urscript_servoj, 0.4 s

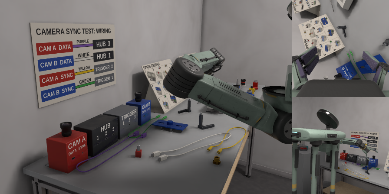R joints -39 113 68 130 -79 -57 31, 616 -329 1058, 50 -60 -62, -41 47 -78, 120. Torso joints 619. Base. Camera 251 922 1330, 43 -87 -25, -89 -45 0
servoj([-0.6837, 1.9720, 1.1895, 2.2766, -1.3863, -0.9947, 0.5345])
rq_move(0)
set_torso([0.619])
set_base([0.000, 0.000, 0.0000])

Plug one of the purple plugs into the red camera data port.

servoj([-0.7062, 1.9737, 1.1892, 2.1034, -1.6651, -1.3865, 0.6304])
set_torso([0.617])
